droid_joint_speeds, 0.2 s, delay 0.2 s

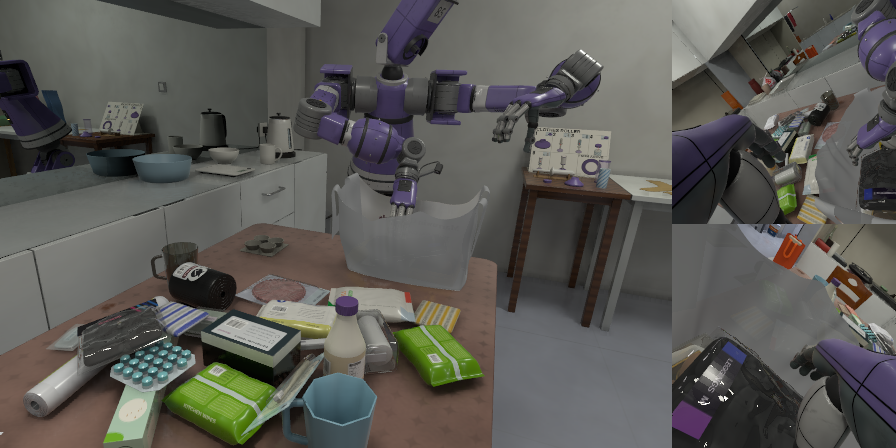R joints 103 10 -106 101 40 -87 110, 479 51 110, 0 -1 -100, 98 -19 0, 96, tips 15 -25 116, 21 119 116, 4 119 117, -12 120 114. L joints 114 67 -76 84 126 -67 -48, 542 272 365, 12 -23 -97, -46 85 -26, 83, tips 15 2 125, 21 -96 125, 3 -96 125, -13 -96 122. Torso joints 447. Base. Camera 1536 -50 465, -95 -8 -31, -9 100 4

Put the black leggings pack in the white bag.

[0.16, 0.05, 0.19, 0.17, 0.17, -0.20, -0.08, 0.00, 0.000, 0.000, 0.000, 0.000, 0.000, 0.000, 0.000, 0.000, 0.000, 0.000, 0.000, 0.000, 0.00, 0.00, 0.00, 0.00, 0.00, 0.00, 0.00, 0.13, 0.000, 0.000, 0.000, 0.000, 0.000, 0.000, 0.000, 0.000, 0.000, 0.000, 0.000, 0.000, 0.000, 0.000, 0.000, 0.00]
